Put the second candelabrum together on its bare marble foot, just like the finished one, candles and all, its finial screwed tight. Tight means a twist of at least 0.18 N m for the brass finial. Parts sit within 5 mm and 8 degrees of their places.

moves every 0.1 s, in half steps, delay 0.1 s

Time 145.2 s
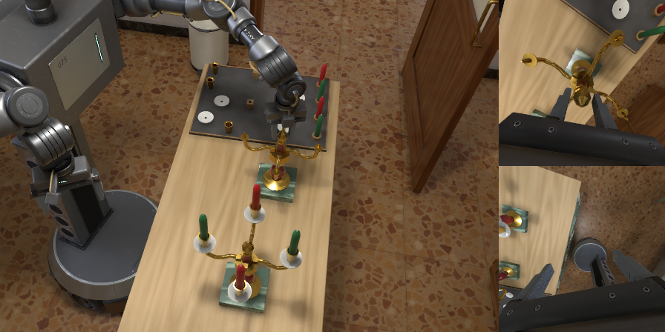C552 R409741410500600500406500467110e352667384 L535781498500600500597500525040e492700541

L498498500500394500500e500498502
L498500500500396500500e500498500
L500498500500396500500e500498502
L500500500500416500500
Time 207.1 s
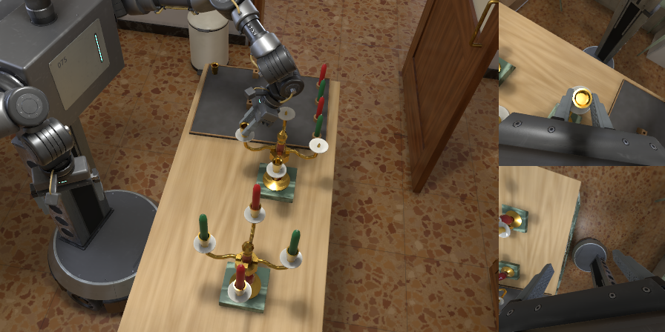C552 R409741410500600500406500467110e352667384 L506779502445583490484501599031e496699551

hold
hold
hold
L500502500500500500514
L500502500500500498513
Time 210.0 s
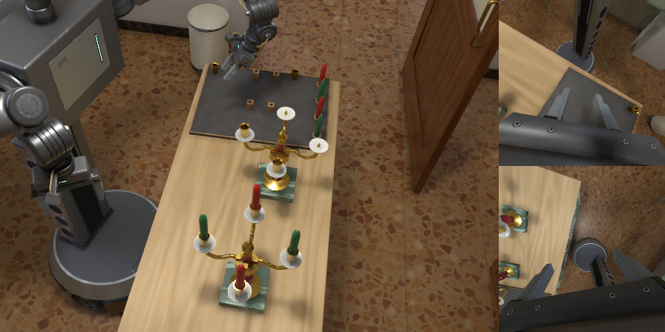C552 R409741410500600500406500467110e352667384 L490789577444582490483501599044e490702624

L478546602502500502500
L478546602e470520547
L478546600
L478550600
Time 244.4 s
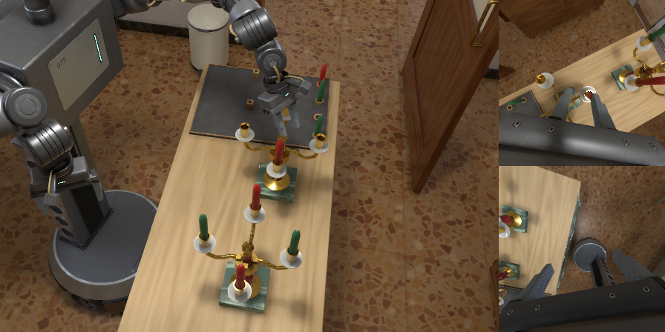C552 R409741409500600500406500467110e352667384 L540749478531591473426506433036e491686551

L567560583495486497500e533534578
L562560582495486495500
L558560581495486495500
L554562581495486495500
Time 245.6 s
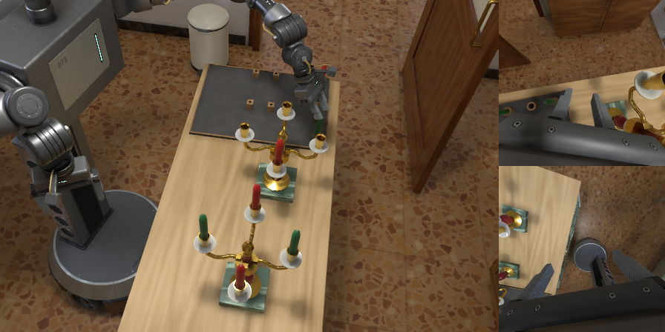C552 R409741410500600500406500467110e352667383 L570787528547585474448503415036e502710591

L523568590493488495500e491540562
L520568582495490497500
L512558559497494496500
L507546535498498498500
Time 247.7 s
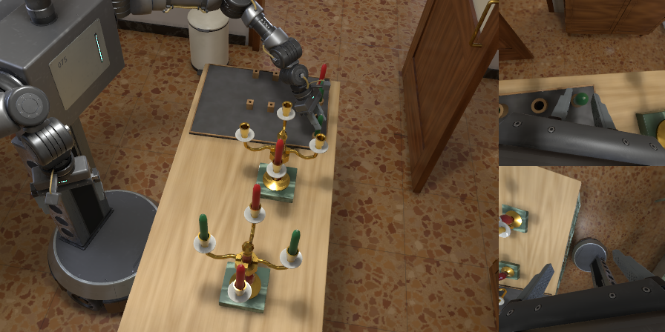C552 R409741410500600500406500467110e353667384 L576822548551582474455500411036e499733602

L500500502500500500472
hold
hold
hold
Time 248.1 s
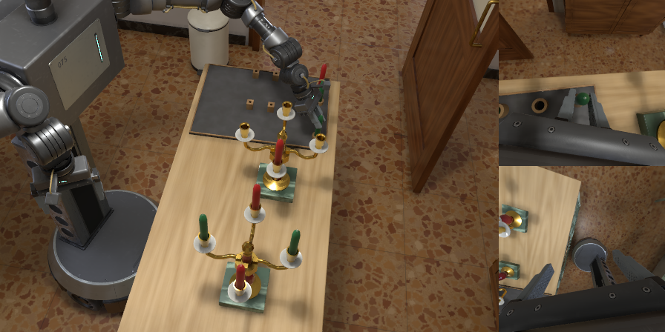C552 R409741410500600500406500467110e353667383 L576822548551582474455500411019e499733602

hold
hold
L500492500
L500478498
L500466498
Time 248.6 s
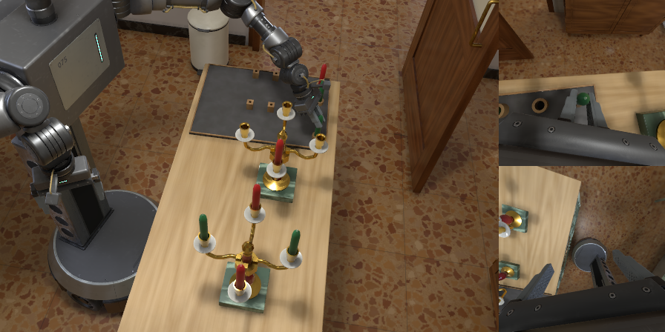C552 R409741410500600500406500467110e352667383 L576821548551582474455500411018e499733602

L500460498
L502456498
L503450493
L503460493
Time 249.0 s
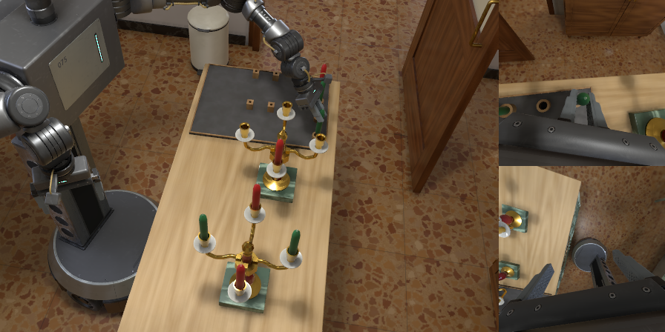C552 R409741410500600500406500467110e353667383 L576813548551582474455500411018e499729604

L501480496
hold
hold
L504472487
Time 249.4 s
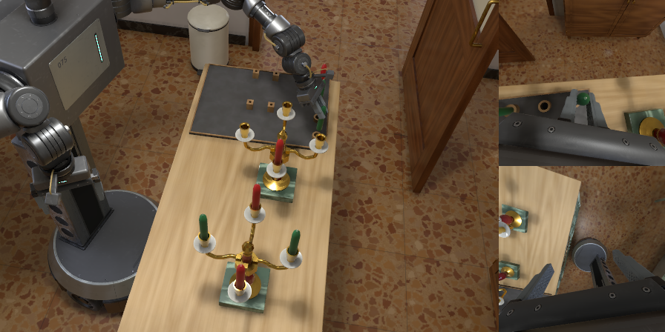C552 R409741410500600500406500467110e353667383 L576809547551582474455500411018e500726604

Re498500500 L508442473e507462477
L510420454500500502500
L508418444
L509418434501498504500
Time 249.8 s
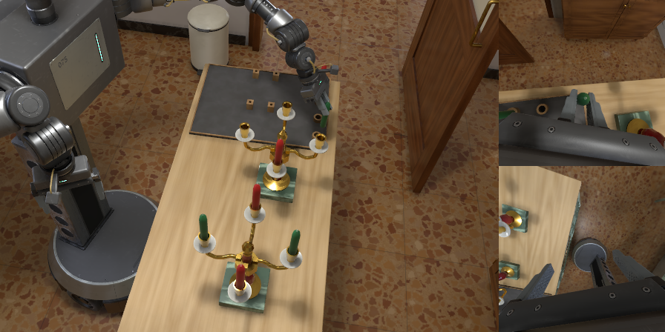C552 R409741410500600500406500467110e352667384 L578797541551582474455500411018e501720601

L508420430
L504422427
L497422426502500502500
L491422426
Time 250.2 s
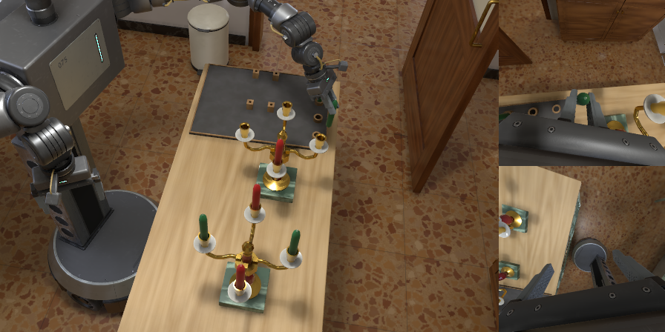C552 R409741410500600500406500467110e352667384 L579779525549583475456499410018e502710585

L487422425500500502500e494450428
L483424426500500502500
L481424426501500504500
L475426427
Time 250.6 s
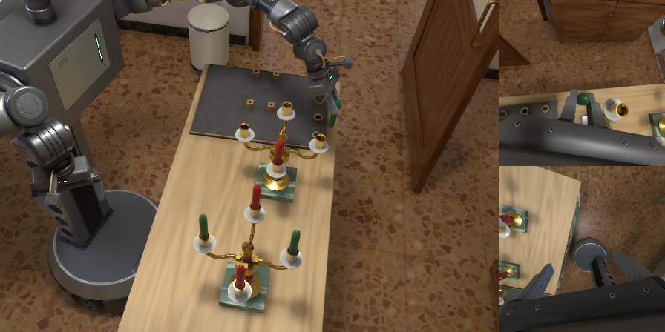C552 R409741410500600500406500467110e352667384 L576764509548584475455499410018e500701571

L471426427
L464432434502500502500
L461438439
L465466452
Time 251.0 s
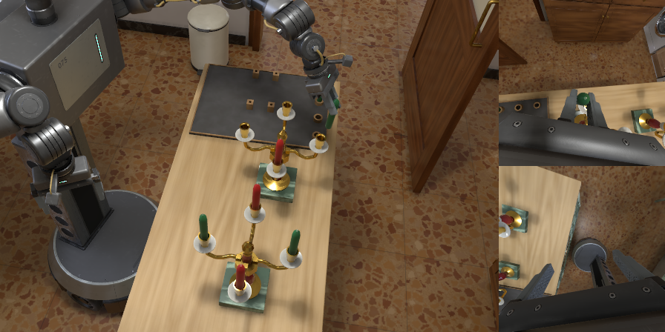C552 R409741410500600500406500467110e352667384 L569750496547585476455499411018e496693558

L475492467
L490506485
hold
L500502500
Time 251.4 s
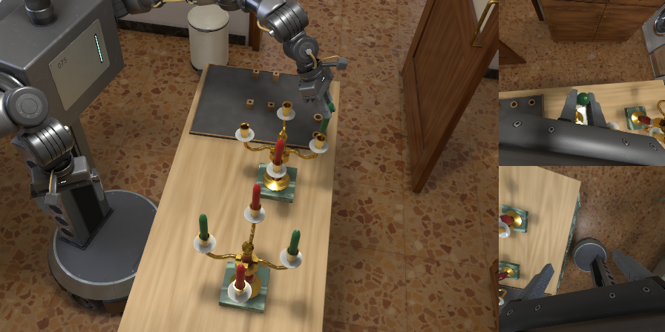C552 R409741410500600500406500467110e352667384 L566749491547585476456499410018e495692555

hold
hold
hold
L498518502498500500507
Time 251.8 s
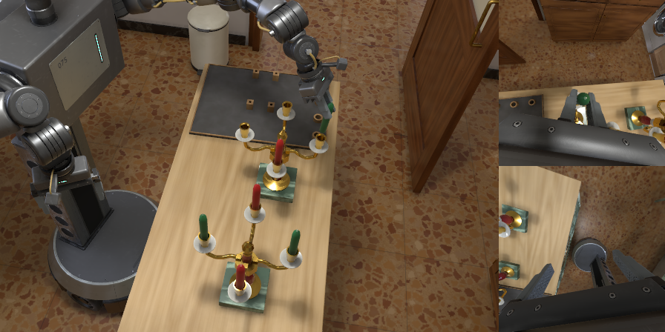C552 R409741410500600500406500467110e352667384 L566749491547585476455499410018e495692555

L498536502
L500540502e508516513
L502530502
L500524500
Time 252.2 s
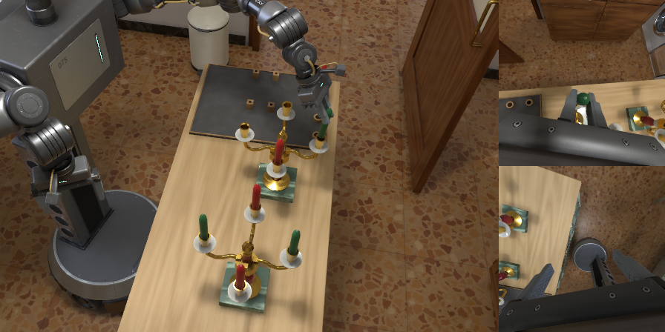C552 R409741410500600500406500467110e352667384 L566755491546585475456498410019e496695557

L496524501
L496524501
L498524500
L500516500
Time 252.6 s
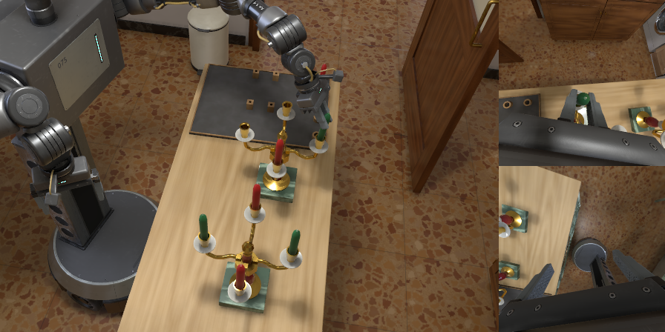C552 R409741409500600500406500467110e352667384 L565760491547585475456498410019e497698558

L500508500500500500517
hold
L498502502
hold
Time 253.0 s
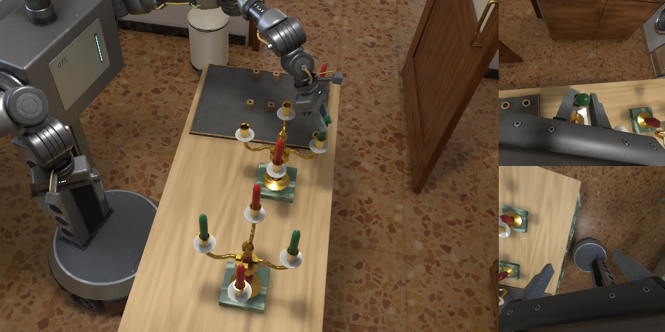C552 R409741410500600500406500467110e352667384 L565762491547585475455498411034e498699558

hold
hold
hold
hold
L479500509
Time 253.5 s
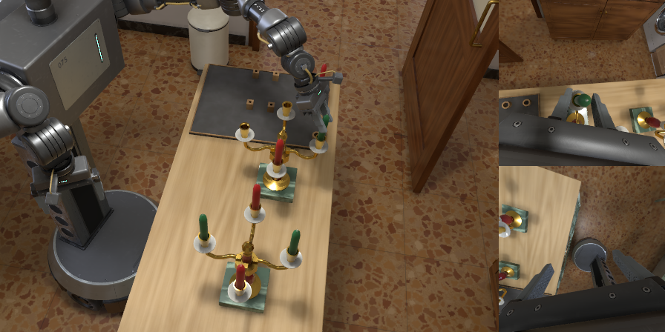C552 R409741410500600500406500467110e352667384 L565762491547585475455498410036e498699558

L459500526
L457508555
L469518581
L492530600500500500500e509508604
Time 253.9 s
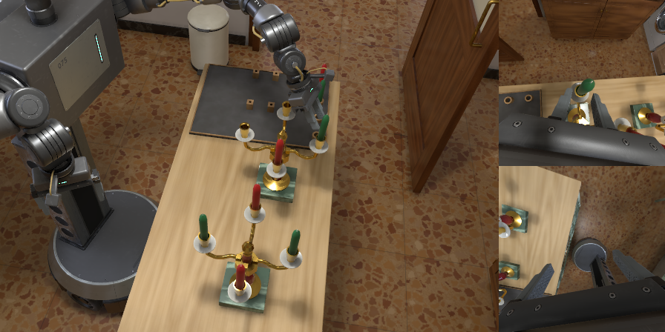C552 R409741409500600500406500467110e352667384 L559763498547585475456499410036e500699573

L510536610
L520536610500500500500
L522536610
L524534610500500498500
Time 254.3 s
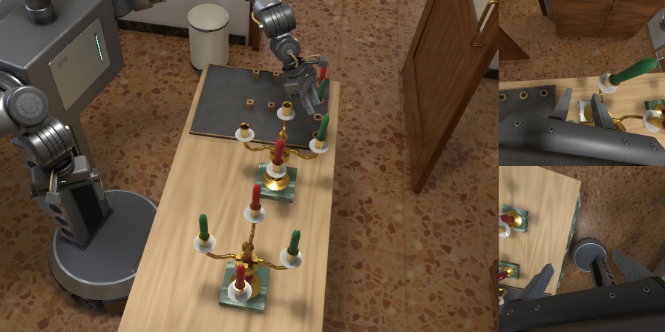C552 R409741410500600500406500467110e352667384 L560770520547585475456499410036e500703594

L525534607e486524587
L528534609e483520579
L527532607500500498500e481520576
L530532613e477524576
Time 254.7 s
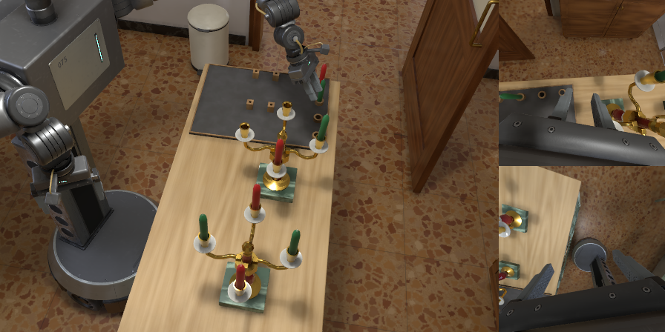C552 R409741410500600500406500467110e352667384 L565776539548584475456499410036e498706607

L531530615e476524570
L532530613500500498500e475522562
L532528609e477518552
L531532605500500498500
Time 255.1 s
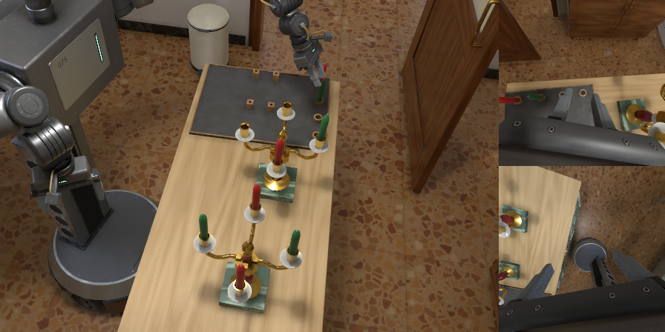C552 R409741410500600500406500467110e352667384 L572783565549583475455499410036e492712623

L531532605500500498500
L529534607
L525536607500500498500
L527538607
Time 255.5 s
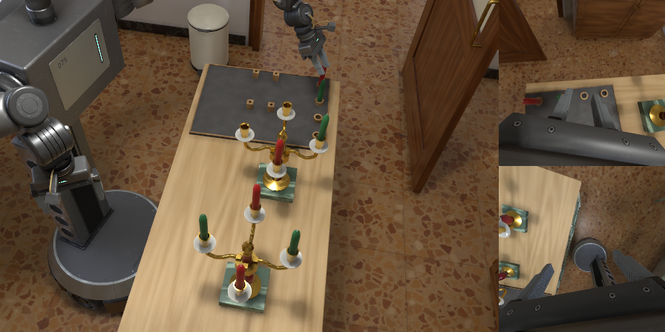C552 R409741410500600500406500467110e352667384 L578789584550583475455499411036e489716629

L529542605499500496500e495522511
L528544597
L523546590
L516546566
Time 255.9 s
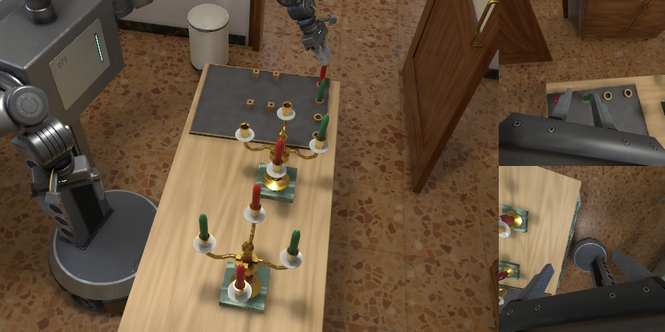C552 R409741410500600500406500467110e352667384 L583797605551582474455500411036e488721631

L508540541
L503524518
L501508506
hold
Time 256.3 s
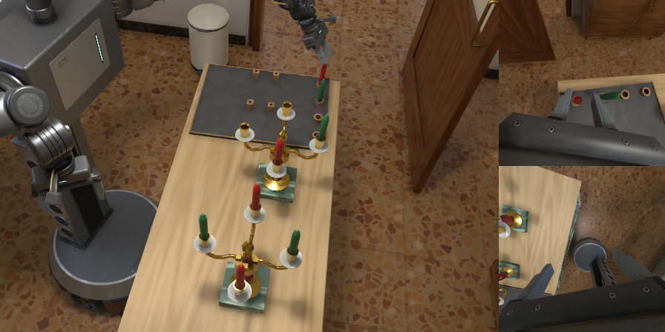C552 R409741410500600500406500467110e352667384 L586805615551582474455500411036e489727628

hold
hold
L500524500
L500550500
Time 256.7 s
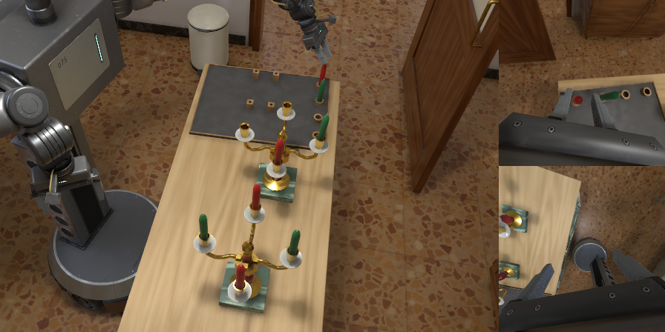C552 R409741410500600500406500467110e352667384 L586805615551582474455500411036e489727628

L498564500
L496562501
L496550501
L496534503
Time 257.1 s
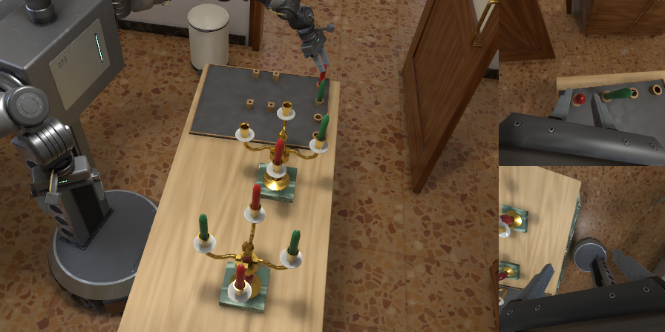C552 R409741410500600500406500467110e352667384 L585818615551582474455500411036e491736624

L498520500
L500512500
hold
hold
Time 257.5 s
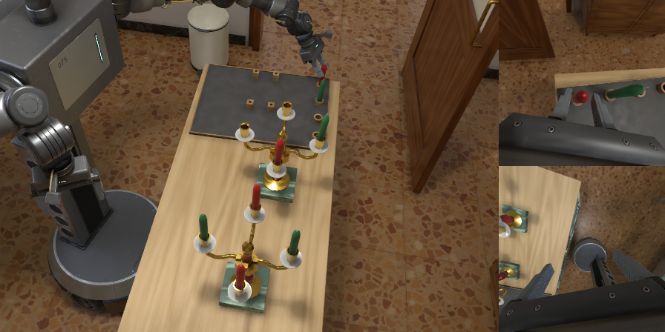C552 R409741410500600500406500467110e352667384 L585822615551582474455500411036e491739623

hold
L500500500500500500472
hold
hold
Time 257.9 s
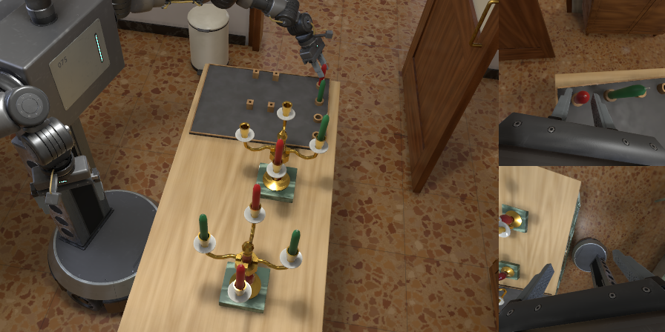C552 R409741410500600500406500467110e352667384 L585822615551582474455500411026e491739622

hold
hold
hold
L498492500
L500478498
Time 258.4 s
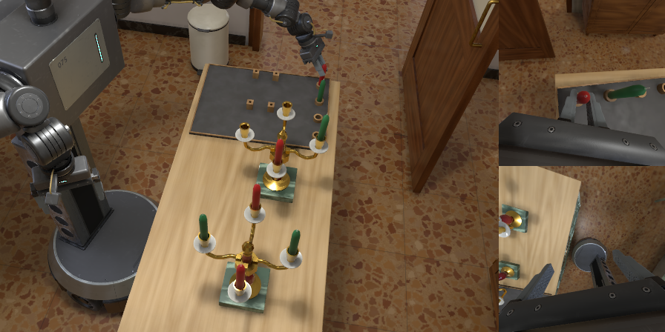C552 R409741410500600500406500467110e352667384 L585822615551582474455500411018e491739622

L500464498
L497458496
L491456491
L481456480
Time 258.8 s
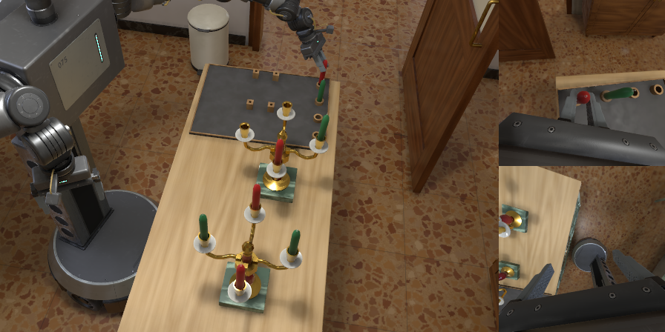C552 R409741410500600500406500467110e352667384 L585815615551582474455500411018e490734626

L479466479e484460533
L486482488e492478517
hold
hold
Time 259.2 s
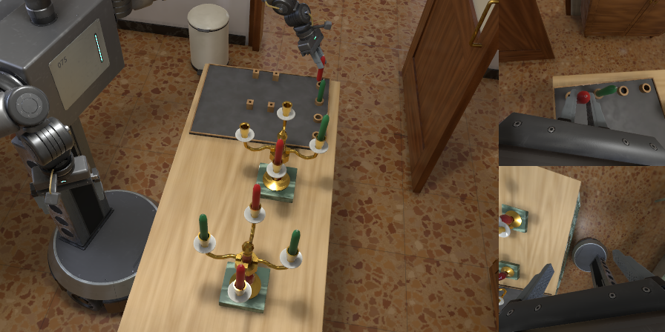C552 R409741410500600500406500467110e352667384 L582809611551582474455500411018e487727632

hold
hold
L479478481500502500500
L460458461
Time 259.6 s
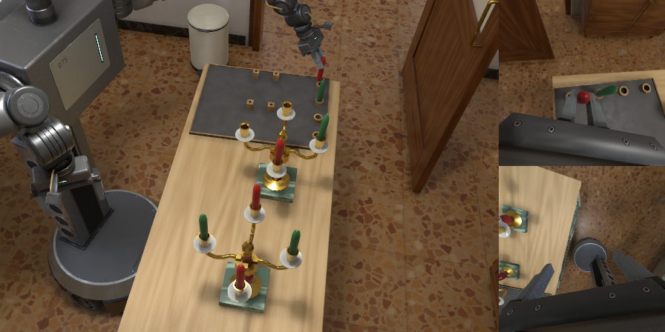C552 R409741410500600500406500467110e352667384 L582810611551582474455500411018e487728632

L446440445498504498500
L442436436498506500500
L441432428498508500500
L443432423498508500500
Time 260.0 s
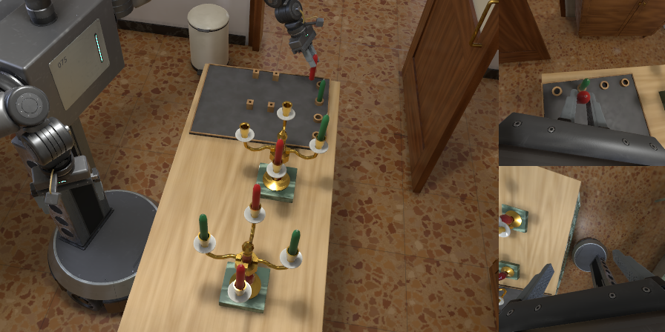C552 R409741410500600500406500467110e352667384 L569796598551581472452500412018e480720642

L447432423498508502500e486468514
L448432419496508503500e496468503
L450434418498506500500
L452436416498506500500
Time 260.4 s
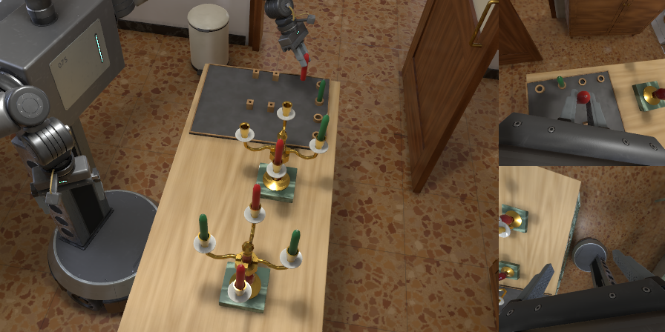C552 R409741410500600500406500467110e352667384 L558783582549581468448498415018e478715644

L458436415498506500500
L461436415498506502500
L467436412498508502500
L469436410498508500500e526460458
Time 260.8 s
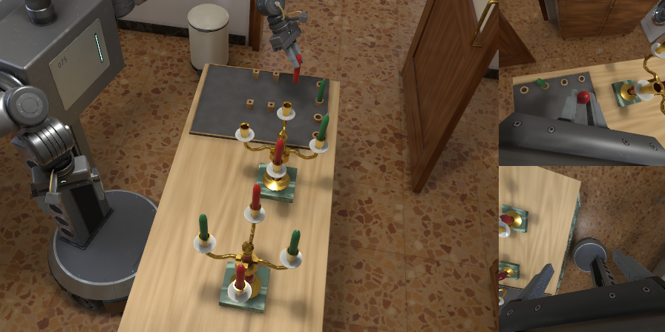C552 R409741410500600500406500467110e352667384 L550769565547581465444497417018e482709639

L469438408498506500500e527456452
L470436405498506500500e529456445
L474440405498506500500e530458439
L478444406498506500500e527456436
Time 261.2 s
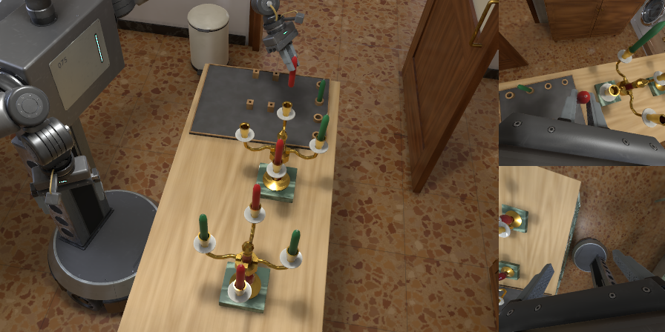C552 R409741410500600500406500467110e352667384 L545758548546580462441496419018e486703631

L483450408498506500500
L487456411498506500500
L489476425
L493498449
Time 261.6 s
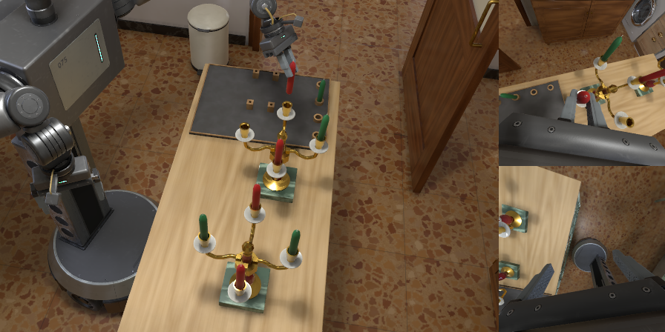C552 R409741410500600500406500467110e352667384 L542749530544580460438495422018e491695618

L496508474
hold
hold
hold
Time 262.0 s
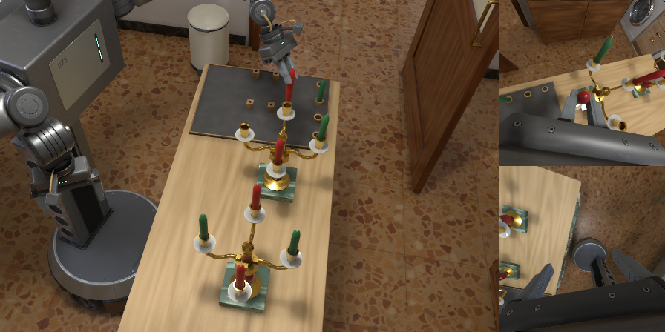C552 R409741410500600500406500467110e352667384 L541750525544580459438495422018e494694612

hold
L502518500500500502507
L503534504503500504500
L503538504
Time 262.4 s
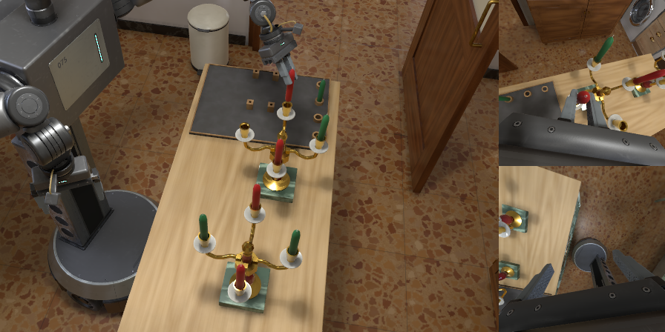C552 R409741409500600500406500467110e352667384 L541753525543581460438495422018e494696612

L502528502
L500524500
L498524498
L498526498
